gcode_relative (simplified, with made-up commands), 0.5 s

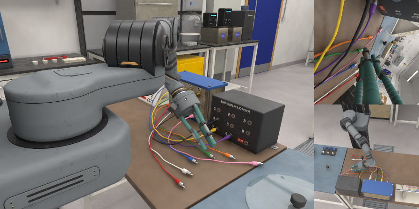R 536 91 50, 1 -77 -64, 87 -32 39, 28. Base. Camera -1 -369 473, 53 76 -37, 82 -57 0

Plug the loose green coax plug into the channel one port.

G91 G1 X0.7 Y1.7 Z-23.5 A0.0 B0.0 C-0.2 S0.0
